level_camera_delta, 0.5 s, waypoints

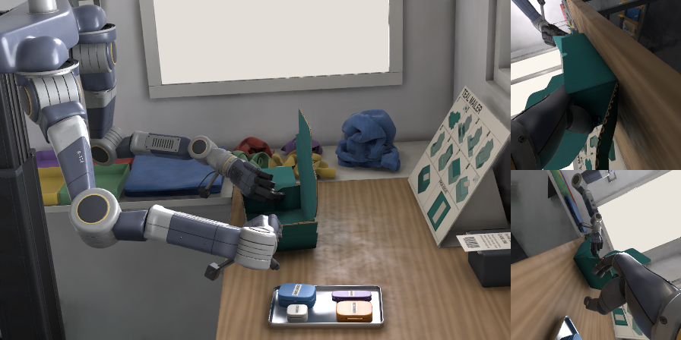R -15 741 1506, 35 76 54, -30 -46 84, 50, tips 15 15 124, 24 79 125, 6 80 125, -10 40 66, -22 39 60. L 13 765 1877, 90 43 8, -9 0 100, 0, tips 13 -40 123, 22 -51 124, 6 -51 125, -10 -43 56, -22 -42 51. Base. Camera 810, -2 34 94, 100 6 0

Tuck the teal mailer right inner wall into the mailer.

R544486539505497499502t500498500i500501500m500501500r500500500l500500500 L501506498501501497500t507462477i497519490m499519488r500500500l501500500 B500500500
